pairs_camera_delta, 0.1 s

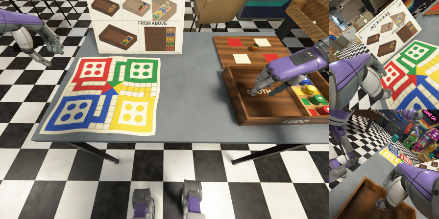R 310 -53 403, -4 50 87, -100 1 -6, 29, tips 15 16 124, 15 77 125, 6 44 74, -10 40 66. L -327 -157 375, 0 50 87, -17 85 -49, 39, tips 15 -20 124, 21 -74 125, 4 -74 125, -12 -75 122. Base. Head 0 60. Camera 428, 0 -50 -87

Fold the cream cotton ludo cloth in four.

R: position x=+0 y=+0 z=+0 grip=+1 thumb thumb_x=+0 thumb_y=+0 thumb_z=+0 index index_x=+0 index_y=+0 index_z=-1 middle middle_x=+0 middle_y=+0 middle_z=+0 ring ring_x=+0 ring_y=+0 ring_z=-1 | L: position x=+0 y=+0 z=+0 grip=+1 thumb thumb_x=+0 thumb_y=+0 thumb_z=+0 index index_x=+0 index_y=-1 index_z=+0 middle middle_x=+0 middle_y=+0 middle_z=+0 ring ring_x=+0 ring_y=+0 ring_z=+0 | base forward=-18 left=+25 turn_left=+0.1
